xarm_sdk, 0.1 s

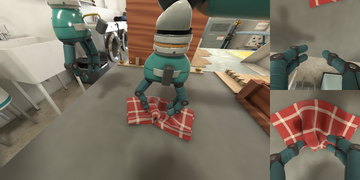R 371 -42 48, -1 -1 -100, -13 -99 1, 50, tips 0 -34 145, 12 33 146, -12 33 146. L 436 173 112, 0 0 -100, -100 8 0, 31, tips 0 25 146, 12 -23 146, -12 -24 147. Base. Head 5 38. Camera 194 7 240, 79 7 -62, 9 -100 0
right.set_servo_cartesian([371.4, -41.6, 48.4, 179.1, 0.4, -7.3])
right.set_gripper_position(334)
right.move_thumb(0.0, -33.8, 145.4)
right.move_index(11.5, 32.8, 146.4)
right.move_middle(-11.5, 32.8, 146.4)
left.set_servo_cartesian([435.6, 172.9, 111.5, 179.9, -0.2, -94.4])
left.set_gripper_position(208)
left.move_thumb(0.0, 24.5, 145.8)
left.move_index(11.5, -23.4, 146.3)
left.move_middle(-11.5, -23.5, 146.5)
base.move(0.0, 0.0, 0.0)
head.move(4.9, 38.0)

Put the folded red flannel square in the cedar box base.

right.set_servo_cartesian([371.5, -42.6, 42.4, 179.1, 0.5, -7.3])
right.set_gripper_position(335)
right.move_thumb(0.0, -34.0, 145.0)
right.move_index(11.5, 33.2, 146.5)
right.move_middle(-11.5, 32.9, 146.3)
left.set_gripper_position(207)
left.move_thumb(0.0, 24.4, 145.9)
left.move_index(11.5, -23.5, 146.3)
left.move_middle(-11.5, -23.4, 146.4)
base.move(0.0, -0.1, 0.0)
